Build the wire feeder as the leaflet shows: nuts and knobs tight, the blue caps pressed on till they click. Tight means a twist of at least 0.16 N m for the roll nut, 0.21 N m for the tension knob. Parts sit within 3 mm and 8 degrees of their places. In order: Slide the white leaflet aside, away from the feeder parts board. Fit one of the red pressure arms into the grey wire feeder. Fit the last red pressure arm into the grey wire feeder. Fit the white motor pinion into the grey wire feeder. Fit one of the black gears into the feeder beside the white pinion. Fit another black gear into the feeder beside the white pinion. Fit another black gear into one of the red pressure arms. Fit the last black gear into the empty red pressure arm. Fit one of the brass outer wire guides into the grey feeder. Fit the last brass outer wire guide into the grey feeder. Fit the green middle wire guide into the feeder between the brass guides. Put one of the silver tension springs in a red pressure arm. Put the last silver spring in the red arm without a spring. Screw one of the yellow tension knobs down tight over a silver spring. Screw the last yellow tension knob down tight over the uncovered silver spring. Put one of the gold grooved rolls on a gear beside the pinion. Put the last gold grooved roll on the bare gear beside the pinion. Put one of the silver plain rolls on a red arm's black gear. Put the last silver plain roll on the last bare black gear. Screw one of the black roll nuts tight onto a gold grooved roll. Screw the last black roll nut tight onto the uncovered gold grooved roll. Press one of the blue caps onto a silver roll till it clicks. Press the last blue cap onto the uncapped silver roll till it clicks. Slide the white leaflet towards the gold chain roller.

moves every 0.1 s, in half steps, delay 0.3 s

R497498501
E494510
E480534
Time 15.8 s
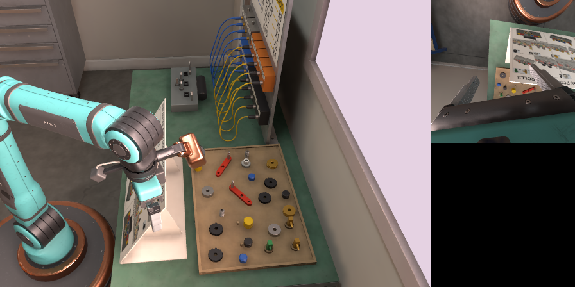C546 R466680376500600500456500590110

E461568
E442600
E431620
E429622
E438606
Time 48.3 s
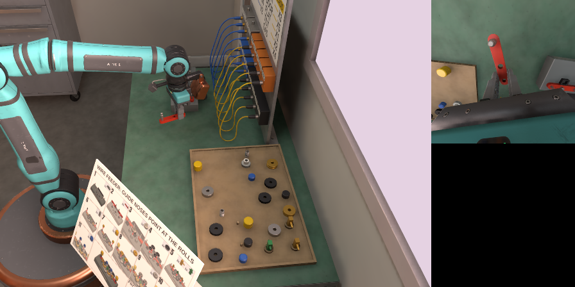C546 R471729515500600500453501588019

R488488613502454501500
R490488612501454501500
R496486614500454500500
R499486612502454499500
R504488613502454499500
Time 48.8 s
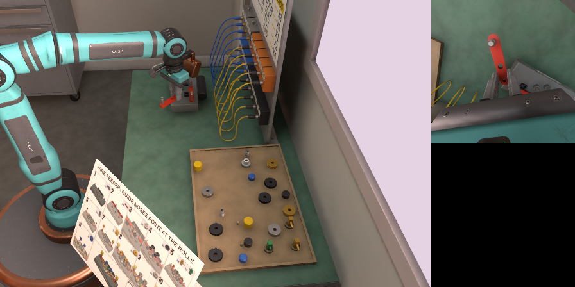C546 R467727540500600499425500566019

R508488612503456501500
R511488613501454502500
R514488614501454502500
R516488613500454500500
R520488613502456499500
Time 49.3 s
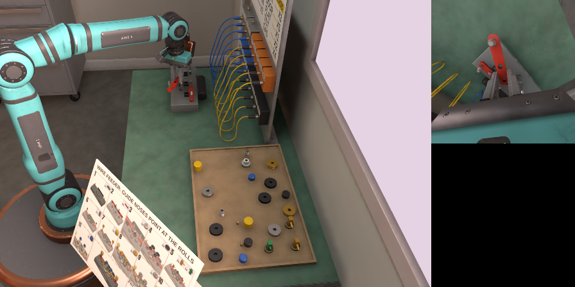C546 R467724565500600500407501536019

R525490615502458500500
R529494619502462500500
R529504610500472500500
R526514594500482500500
R519524563
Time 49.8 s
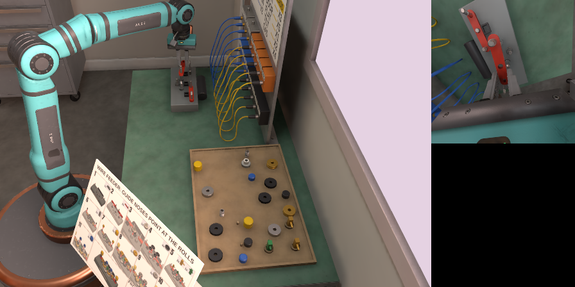C546 R472722590500600500400500503019

R510528535
R503520512
R500508500502500500500
hold
hold
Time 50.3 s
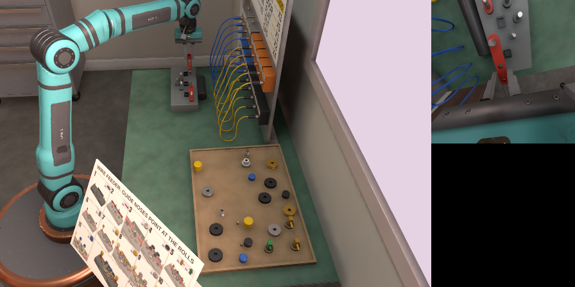C546 R476727607500600499400500492019

hold
hold
hold
R500498496
R500498494
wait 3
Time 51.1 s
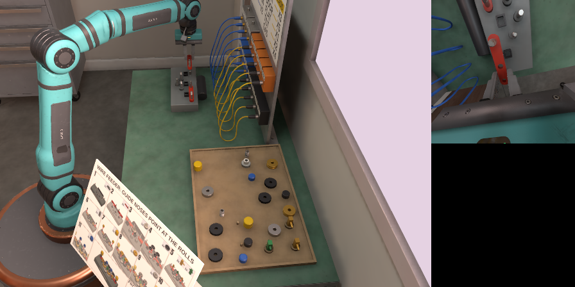C546 R477728606500600500400500492019

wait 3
R500506498
R500514498
R500520498
R498522498
R498530496
R498540498
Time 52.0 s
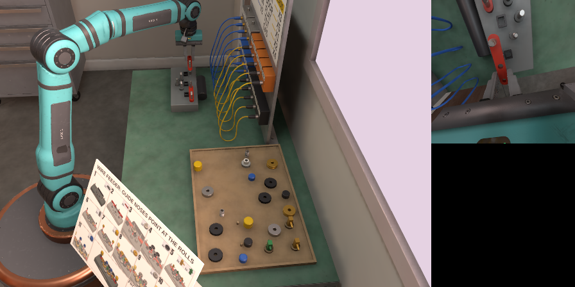C546 R477729606500600500400500492019

R500546498
R500546498
R500536498
R498524498
R498512498
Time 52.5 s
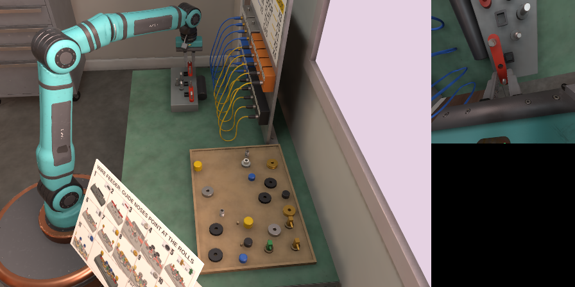C546 R477737606500600500400500492019

hold
hold
hold
R500498498500500500510
R500498498500500500508
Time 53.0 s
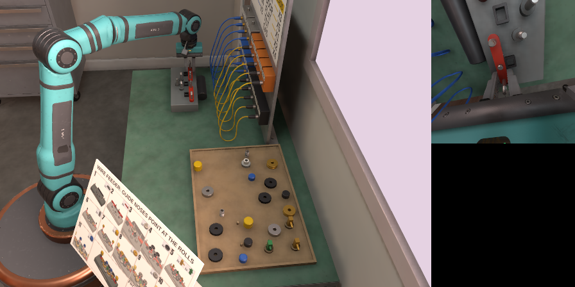C546 R477743606500600500400500492019

hold
R498496496
R498486496
R498470498
R498448498
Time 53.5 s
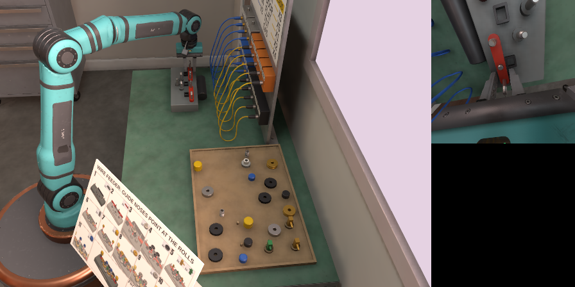C546 R477743606500600500400500492027

R498426498
R499420482500498500500
R503428458
R504450426500494500504
R501472398500490500500
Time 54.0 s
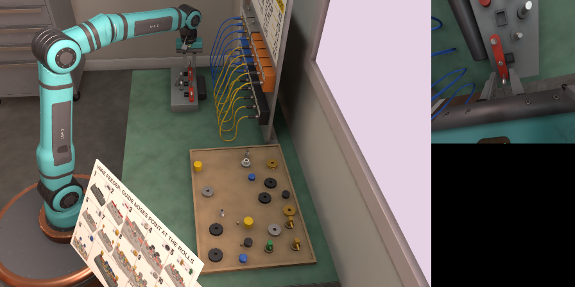C546 R477736606500600500400500492027

R498488377500484500500
R493498368500478500500
R492500366500476500500
R493502367500474500500
R492502367498474500500
